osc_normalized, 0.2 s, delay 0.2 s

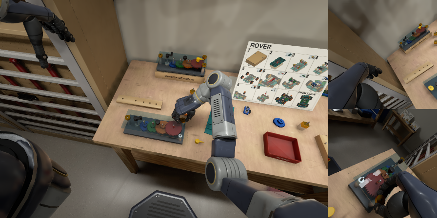R 473 6 82, 0 -1 -100, -34 94 -1, 17, tips 17 31 124, 24 61 125, 6 63 125, -10 43 56, -22 42 51. L 406 374 434, 0 0 -100, -100 0 0, 96, tips 15 12 123, 21 -106 124, 4 -106 125, -13 -107 122, -28 -104 102. Base. Head 12 55. Camera 102 16 685, 56 12 -82, 21 -98 0

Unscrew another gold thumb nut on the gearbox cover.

[0.002, 0.001, -0.001, 0.000, 0.000, 0.000, 0.38, -0.003, -0.035, 0.002, 0.002, 0.043, 0.001, 0.000, 0.028, -0.001, 0.002, -0.003, 0.013, 0.000, 0.000, 0.000, 0.000, 0.000, 0.000, 0.000, 0.000, 0.000, -1.00, 0.000, 0.000, 0.000, 0.000, 0.000, 0.000, 0.000, 0.000, 0.000, 0.000, 0.000, 0.000, 0.000, 0.000, 0.000, 0.000, 0.000, 0.000, 0.000, 0.000]
